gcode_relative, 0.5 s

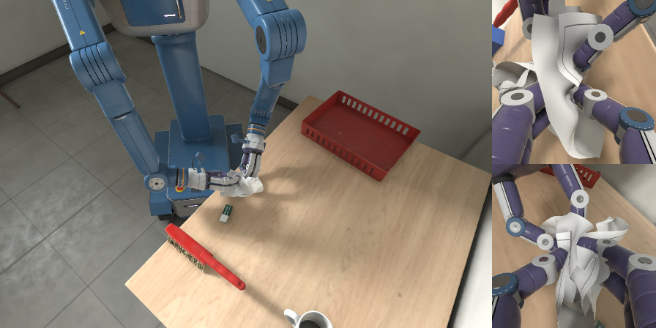R 498 168 66, -1 96 -28, 85 16 51, 6, tips 0 -13 145, 12 9 145, -12 11 145. L 488 204 47, 78 -34 -53, -62 -38 -68, 0, tips 0 6 146, 12 -4 148, -12 -4 146. Camera 997 153 799, -60 6 -80, 13 99 -2

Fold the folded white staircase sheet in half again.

T1 G91 G1 X1.7 Y0.3 Z0.4 A0.2 B-0.4 C0.0 S0.0
T1 M100 (thumb) 0.0 1.1 -0.5
